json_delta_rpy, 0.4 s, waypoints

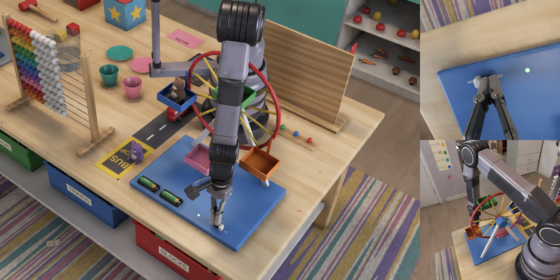R 390 -122 44, 15 -5 -99, -70 -71 -8, 0. Camera 1133 -307 1008, -72 15 -68, 15 99 6

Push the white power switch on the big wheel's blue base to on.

{"arm": {"position": {"x": 18.2, "y": -27.3, "z": 57.4}, "rotation": {"roll": -2.3, "pitch": -5.5, "yaw": 0.1}, "grip": 0.49}}
